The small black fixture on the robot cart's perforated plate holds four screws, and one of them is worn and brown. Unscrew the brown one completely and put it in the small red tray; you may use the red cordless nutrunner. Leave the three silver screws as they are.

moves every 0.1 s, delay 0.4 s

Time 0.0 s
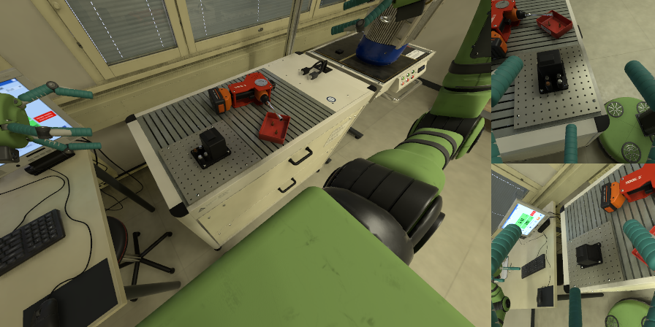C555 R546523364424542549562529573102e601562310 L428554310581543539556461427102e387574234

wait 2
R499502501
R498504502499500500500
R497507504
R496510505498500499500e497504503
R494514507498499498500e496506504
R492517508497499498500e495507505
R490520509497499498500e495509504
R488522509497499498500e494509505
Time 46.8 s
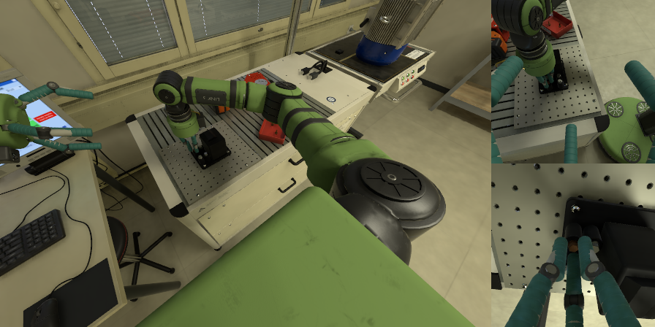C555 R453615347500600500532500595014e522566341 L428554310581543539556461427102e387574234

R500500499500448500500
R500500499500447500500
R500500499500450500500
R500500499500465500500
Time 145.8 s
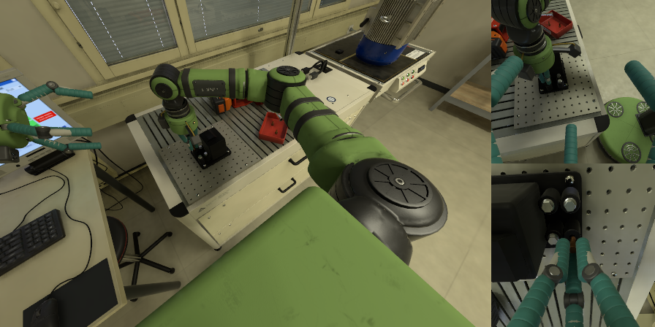C555 R453610347500600500456500410009e523557342 L428554310581543539556461427102e387574234

R513475508505522502500
R517478510507521503500
R520482511508521504500
R522486512509520505500
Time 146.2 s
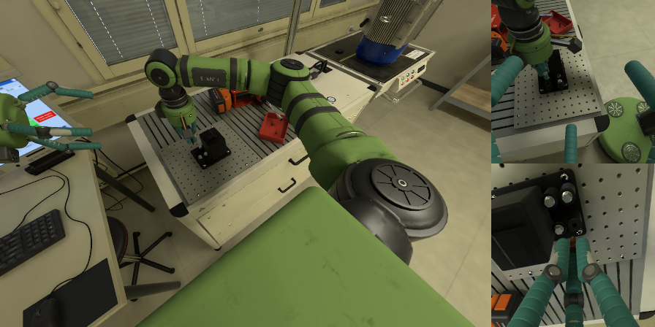C555 R455601347499600502437501422009e525552343 L428554310581543539556461427102e387574234

R522489513510519506500
R522492514511518507500
R522495514511518508500
R522497513511518509500
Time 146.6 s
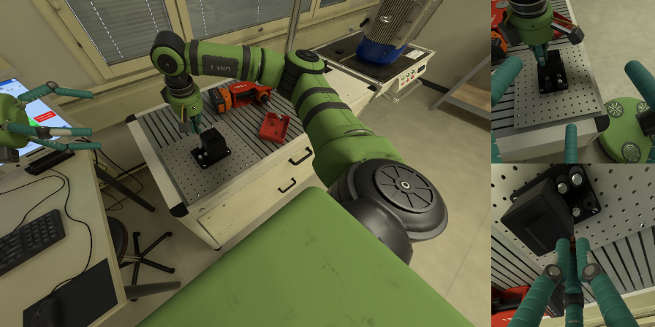C555 R461594351496599512419504442009e532549344 L428554310581543539556461427102e387574234

R522498513511517510500
R522498514510517510500
R523499514510517511500
R524500514510517511500
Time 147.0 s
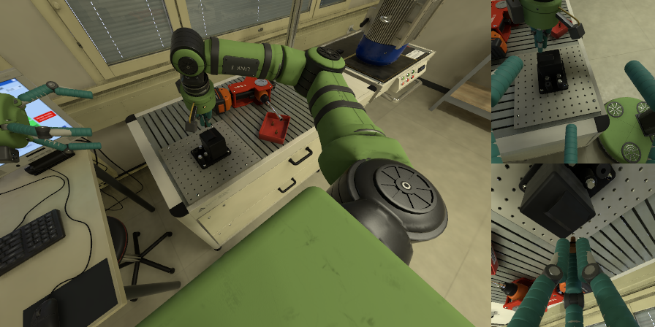C555 R469592356491596527407502462009e543549344 L428554310581543539556461427102e387574234

R524501513509517512500
R524501513508517512500
R524501514507517513500
R525502515506517514500
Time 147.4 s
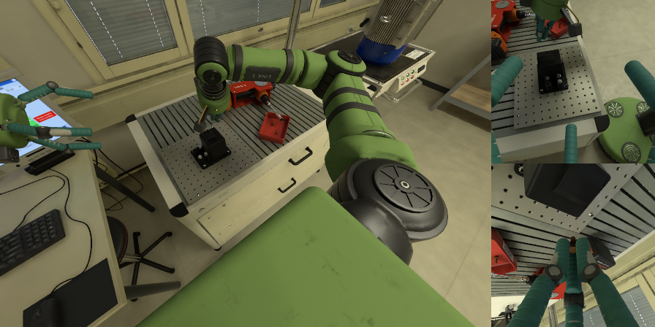C555 R477591361486590542402493483009e554550343 L428554310581543539556461427102e387574234

R526503515504517514500
R527504514502517514500
R528505514500517514500
R528506515498518513500
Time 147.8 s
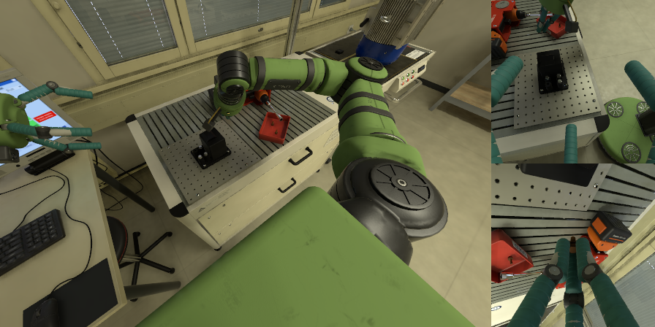C555 R486592366482583553403478502009e566553339 L428554310581543539556461427102e387574234

R528507515496518513500
R527507515496518513500
R528508515496518513500
R528508515496518513500
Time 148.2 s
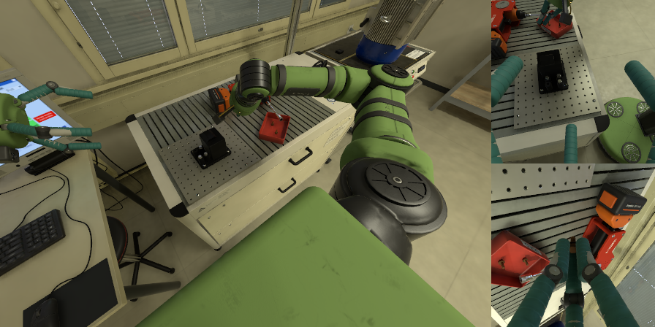C555 R496594371480579558411461522009e577554334 L428554310581543539556461427102e387574234

R528510514495518513500
R527511513495518513500
R527513513495518513500
R526513513496518513500
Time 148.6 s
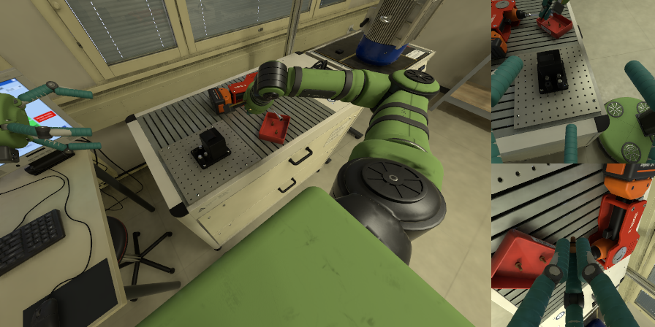C555 R506596376481579559425449543009e586553328 L428554310581543539556461427102e387574234

R524514513496517513500
R522513512496516512500
R519513510497514510500
R516513508497512509500
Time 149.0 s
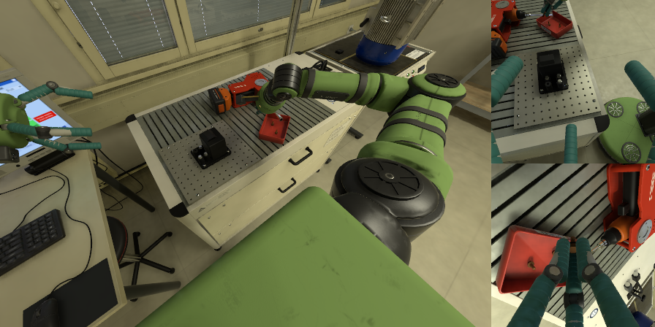C555 R516601381481579558446442561009e592552322 L428554310581543539556461427102e387574234

R512511506498509507500
R509508504498507505500
R505504502499504503500
hold
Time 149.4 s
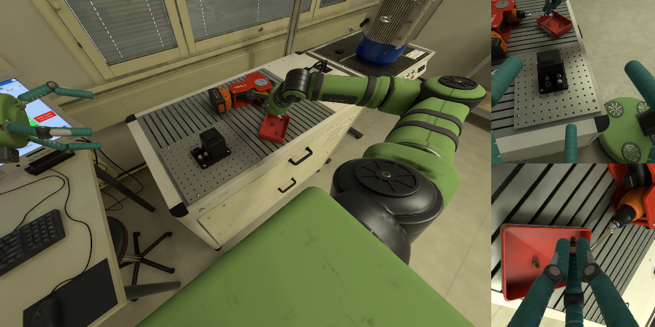C555 R523606385481579558467439572009e595551319 L428554310581543539556461427102e387574234

hold
hold
R500506497500502500500
R500512494500504500500
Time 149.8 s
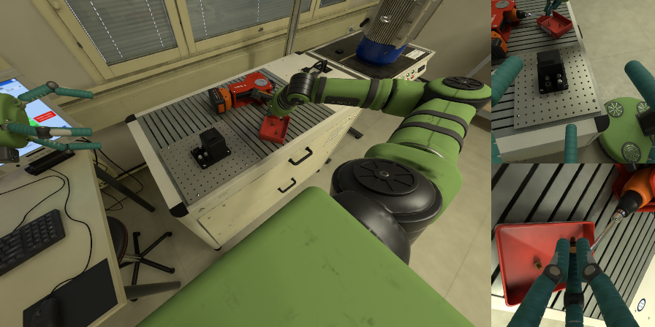C555 R525608386480579558475438574009e596551318 L428554310581543539556461427102e387574234

R500519491500505500500
R500522491500506500500
R500524492500507500500
R500524494500507500500
R500522497500506500500
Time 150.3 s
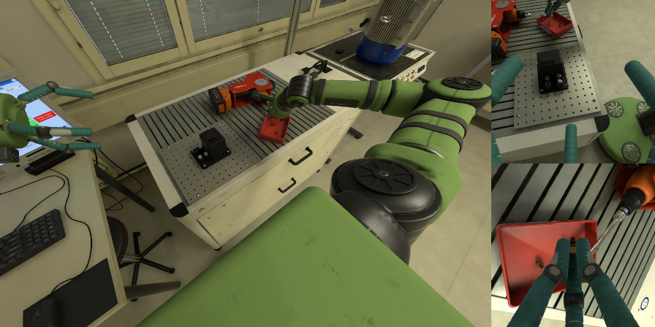C555 R525610384482579559477438575009e596551318 L428554310581543539556461427102e387574234

R501519499500505500500
R500516500500504500500
R501514501500504500500
R500511501
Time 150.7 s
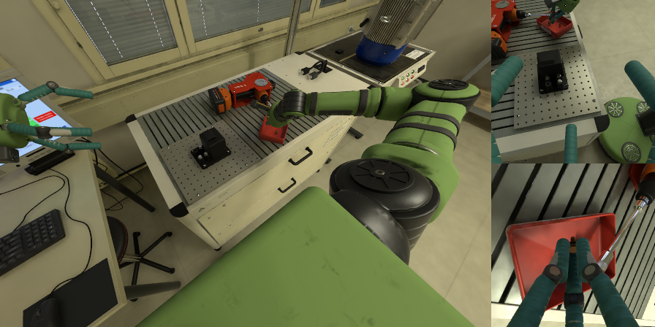C555 R525619382487579560483438577009e594554320 L428554310581543539556461427102e387574234

R500508500500502500500
R500504500
hold
hold
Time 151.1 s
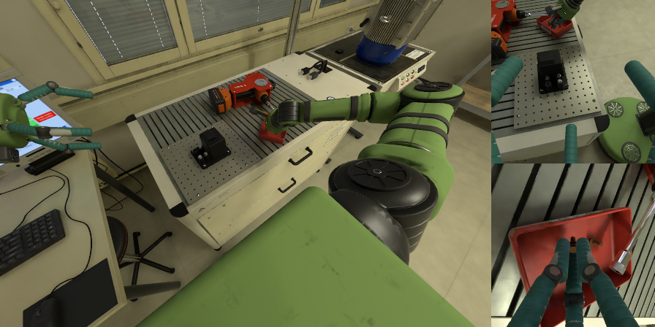C555 R525624382490579561487438578009e592556322 L428554310581543539556461427102e387574234

hold
R500500500500500500516
hold
hold
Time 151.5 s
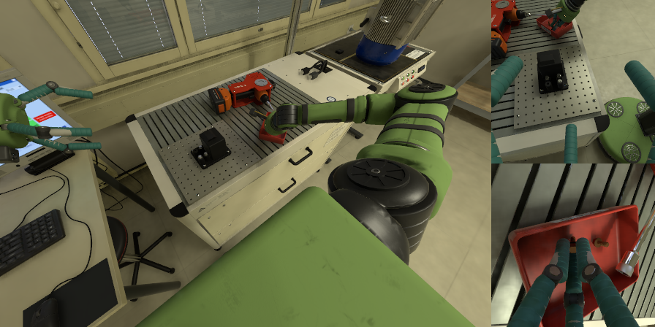C555 R526626382491579561488438578009e591556323 L428554310581543539556461427102e387574234

hold
R499496500
R499488500
R500475498
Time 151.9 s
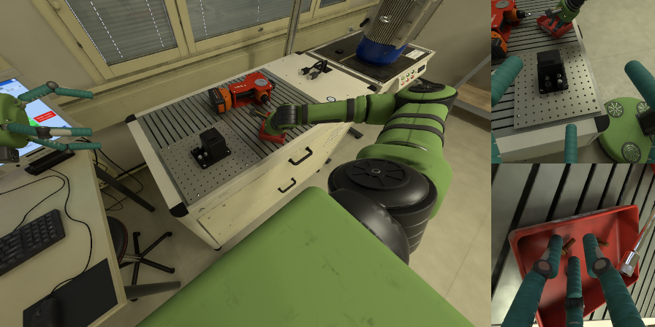C555 R526626382491579561488438578025e591556323 L428554310581543539556461427102e387574234

R501461496
R501452491499500500527
R501447487
R502450484500500500540
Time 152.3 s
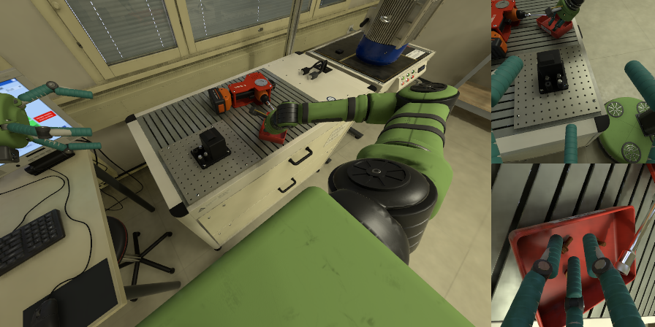C555 R525622382491579561488438578025e592555322 L428554310581543539556461427102e387574234

R503456483500500500540
R503465485500500500536
R502472487
R501481491
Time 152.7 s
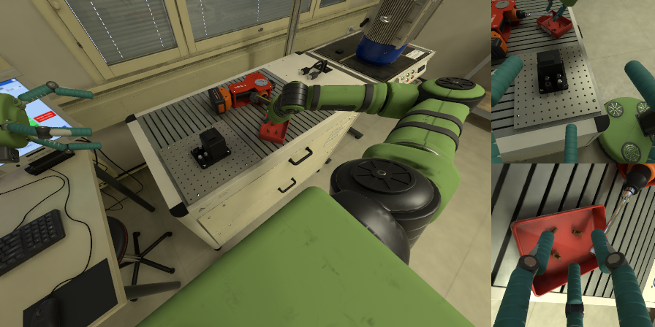C555 R526604378491579561488438578066e596551318 L428554310581543539556461427102e387574234

hold
hold
hold
hold
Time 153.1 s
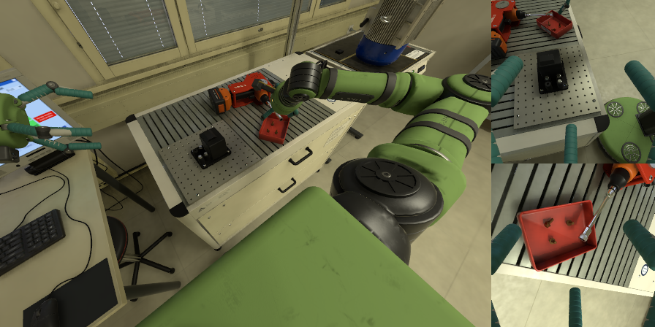C555 R527593373490579561488438578102e598548315 L428554310581543539556461427102e387574234

hold
hold
hold
hold
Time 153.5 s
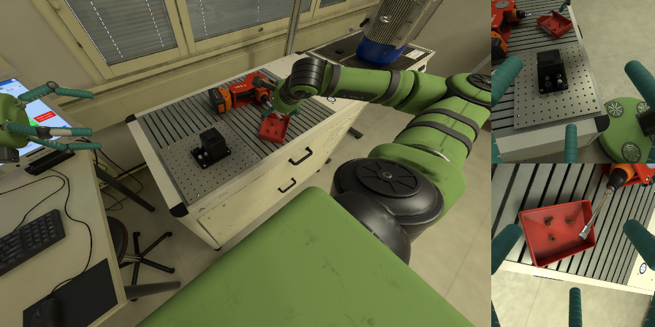C555 R526593372490579561488438578102e598548315 L428554310581543539556461427102e387574234

hold
hold
hold
hold
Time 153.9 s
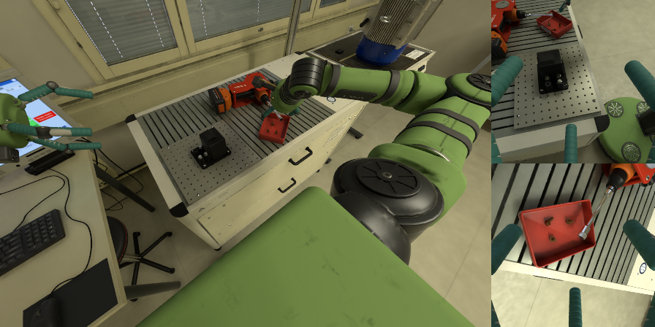C555 R526593372491579561488438578102e598548315 L428554310581543539556461427102e387574234

hold
hold
hold
hold
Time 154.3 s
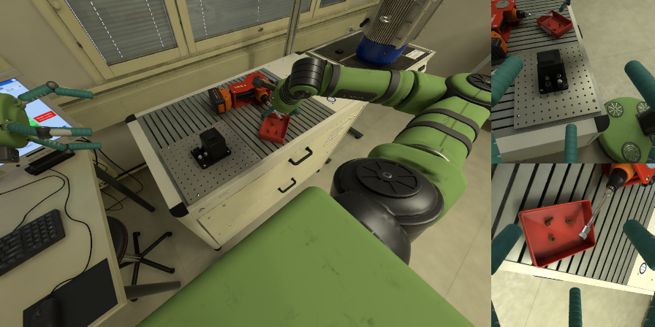C555 R526593372491579561488438578102e598548315 L428554310581543539556461427102e387574234

done
